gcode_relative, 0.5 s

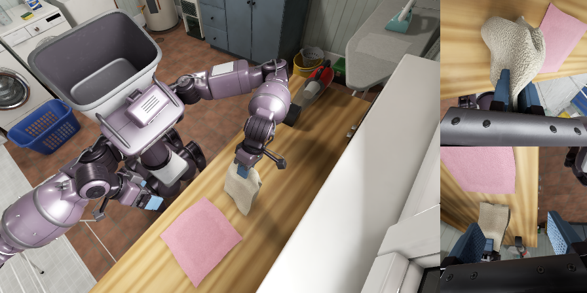R 500 -198 221, 21 37 -90, -98 4 -22, 92. L 671 64 165, -1 -40 -92, 0 -92 40, 15. Camera 879 -204 820, -43 37 -82, 76 64 -11

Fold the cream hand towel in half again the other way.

T2 G91 G1 X-0.6 Y98.7 Z-45.2 A-12.7 B0.0 C0.4 S13.1
